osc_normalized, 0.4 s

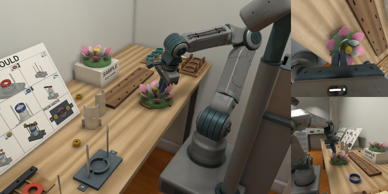R 302 -2 81, 24 -14 -96, 82 -51 27, 4. Camera -120 901 649, 41 -75 -52, -86 -51 6

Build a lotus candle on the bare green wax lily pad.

[-0.003, -0.014, -0.008, 0.000, 0.000, 0.000, 0.91]
